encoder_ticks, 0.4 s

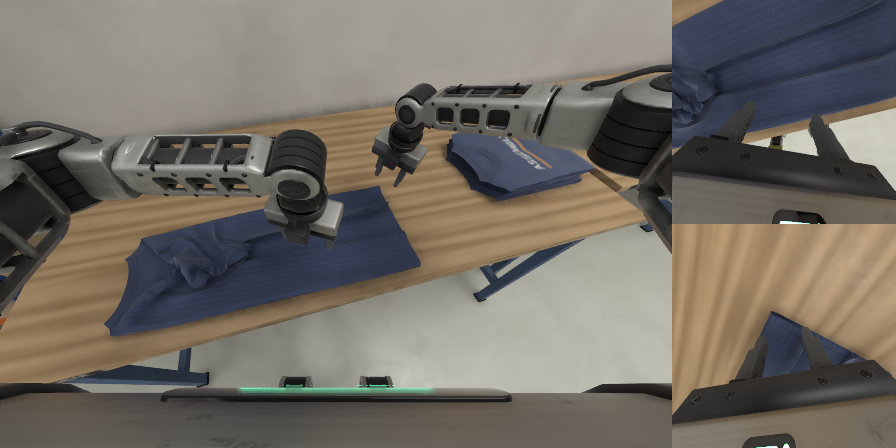R joints 87 24 -107 69 88 -63 -98, 573 -138 890, 17 5 -98, -57 -81 -14, 48. L joints 74 25 -88 120 66 -97 78, 351 53 936, 16 5 -99, -25 -96 -9, 76. Torso joints 452. Base. Head 0 54. Camera 113 0 1314, 58 0 -81, 0 -100 0
3033,2326,835,2836,3051,1333,934,48,2893,2336,1050,3413,2800,948,2938,76,452,0,0,2048,2048,2667

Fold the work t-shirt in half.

3017,2282,851,2762,3061,1321,723,48,2861,2206,1052,3286,2761,947,3053,62,452,0,0,2048,2049,2667
